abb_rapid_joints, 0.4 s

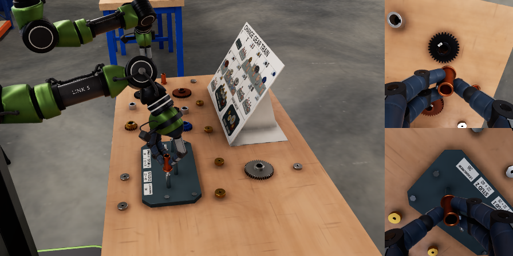R joints -15 -5 102 -29 -75 -124, 472 -163 112, -3 5 -100, -78 62 5, 7, tips 0 -13 144, 12 11 146, -12 11 146. L joints 22 -2 100 -38 -87 -108, 417 434 121, 0 0 -100, -11 99 0, 6, tips 0 12 145, 12 -13 146, -12 -10 146. Torso joints 845. Base. Camera 469 -949 698, 7 84 -53, 99 -10 -2
T_ROB_R: MoveAbsJ [-14.7,-4.5,102.3,-29.2,-74.7,-123.9], vmax, fine, tool0;
T_ROB_R: g_MoveTo 6.9;
T_ROB_R: Set_thumb [0.0,-13.1,144.4];
T_ROB_R: Set_index [11.5,10.8,145.9];
T_ROB_R: Set_middle [-11.5,10.9,146.3];
T_ROB_L: MoveAbsJ [22.4,-1.5,100.2,-38.4,-86.6,-107.8], vmax, fine, tool0;
T_ROB_L: g_MoveTo 6.1;
T_ROB_L: Set_thumb [0.0,11.8,144.9];
T_ROB_L: Set_index [11.5,-12.8,146.4];
T_ROB_L: Set_middle [-11.5,-10.1,146.1];
Set_torso [844.9];
Set_base [0.0,0.0,0.0];

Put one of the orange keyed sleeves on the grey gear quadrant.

T_ROB_R: MoveAbsJ [-14.7,-4.5,100.5,-29.2,-73.2,-123.0], vmax, fine, tool0;
T_ROB_R: g_MoveTo 0.0;
T_ROB_R: Set_thumb [0.0,-1.9,140.1];
T_ROB_R: Set_index [11.5,1.5,142.5];
T_ROB_R: Set_middle [-11.5,0.8,142.2];
T_ROB_L: g_MoveTo 0.0;
T_ROB_L: Set_thumb [0.0,-1.2,139.0];
T_ROB_L: Set_index [11.5,1.8,139.7];
T_ROB_L: Set_middle [-11.5,-0.4,142.2];
Set_base [-0.1,-0.1,0.0];
